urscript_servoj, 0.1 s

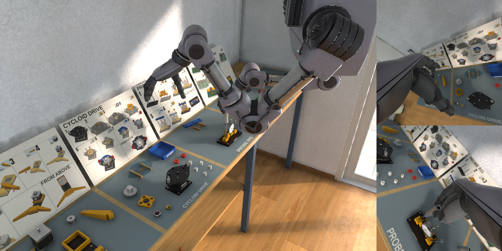R joints -34 5 128 1 -58 6, 294 -290 185, 0 0 -100, 100 -4 0, 10, tips 16 34 124, 22 61 125, 5 57 125, -12 43 56, -28 40 51. L joints 26 -15 124 164 111 171, 510 96 453, 0 0 -100, -100 0 0, 96, tips 15 12 123, 26 -105 124, 5 -106 125, -16 -106 122, -40 -102 103. Torso joints 801. Base. Camera 321 1029 911, 11 -85 -52, -99 -10 -3
servoj([-0.5855, 0.0920, 2.2393, 0.0115, -1.0099, 0.1100]) # right
rq_move(228) # right
set_thumb([0.016, 0.034, 0.124]) # right
set_index([0.022, 0.061, 0.125]) # right
set_middle([0.005, 0.057, 0.125]) # right
set_ring([-0.012, 0.043, 0.056]) # right
set_little([-0.028, 0.040, 0.051]) # right
servoj([0.4472, -0.2620, 2.1581, 2.8599, 1.9385, 2.9847]) # left
rq_move(0) # left
set_thumb([0.015, 0.012, 0.123]) # left
set_index([0.026, -0.105, 0.124]) # left
set_middle([0.005, -0.106, 0.125]) # left
set_ring([-0.016, -0.106, 0.122]) # left
set_little([-0.040, -0.102, 0.103]) # left
set_torso([0.801])
set_base([0.000, 0.000, 0.0000])

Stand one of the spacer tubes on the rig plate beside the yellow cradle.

servoj([-0.5899, 0.0947, 2.2309, 0.0152, -0.9953, 0.1132]) # right
rq_move(255) # right
set_thumb([0.016, 0.042, 0.122]) # right
set_index([0.022, 0.056, 0.123]) # right
set_middle([0.005, 0.052, 0.124]) # right
set_ring([-0.012, 0.042, 0.056]) # right
set_little([-0.027, 0.040, 0.051]) # right
